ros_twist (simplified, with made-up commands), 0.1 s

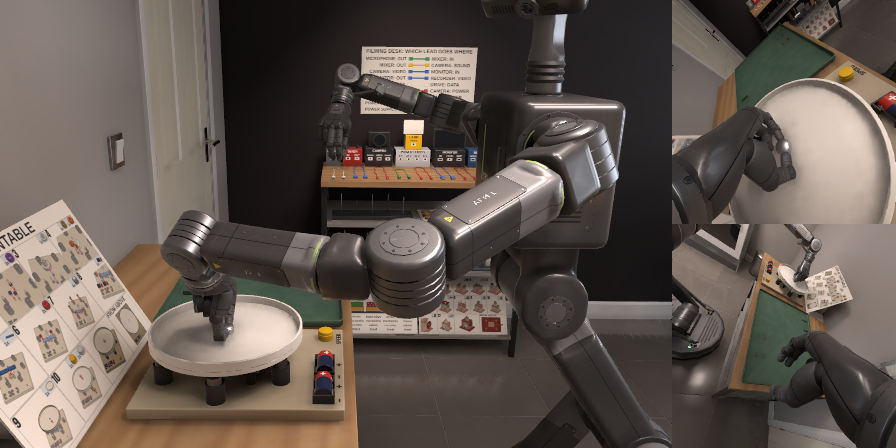R 357 -507 264, 0 0 -100, 32 95 0, 36, tips 15 21 124, 24 72 125, 6 72 125, -10 40 66, -21 39 60. L 543 189 76, -1 0 -100, 0 100 0, 9, tips 17 -30 106, 18 -64 108, 6 -44 66, -10 -40 58, -21 -40 53. Base. Camera 356 1051 524, 1 -96 -28, -100 -1 1

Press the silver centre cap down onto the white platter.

right_twist: {linear: {x: 0.000, y: 0.000, z: 0.000}, angular: {x: 0.00, y: 0.00, z: 0.00}}
right_gripper: {position: 0.036}
right_thumb: {thumb_x: 0.000, thumb_y: 0.000, thumb_z: 0.000}
right_index: {index_x: 0.000, index_y: 0.000, index_z: 0.000}
right_middle: {middle_x: 0.000, middle_y: 0.000, middle_z: 0.000}
right_ring: {ring_x: 0.000, ring_y: 0.000, ring_z: 0.000}
right_little: {little_x: 0.000, little_y: 0.000, little_z: 0.000}
left_twist: {linear: {x: -0.009, y: 0.002, z: 0.012}, angular: {x: 0.00, y: 0.00, z: 0.00}}
left_gripper: {position: 0.000}
left_thumb: {thumb_x: 0.000, thumb_y: 0.000, thumb_z: 0.000}
left_index: {index_x: 0.000, index_y: 0.000, index_z: 0.000}
left_middle: {middle_x: 0.000, middle_y: 0.000, middle_z: 0.000}
left_ring: {ring_x: 0.000, ring_y: 0.000, ring_z: 0.000}
left_little: {little_x: 0.000, little_y: 0.000, little_z: 0.000}
cmd_vel: {linear: {x: 0.000, y: 0.000}, angular: {z: 0.00}}
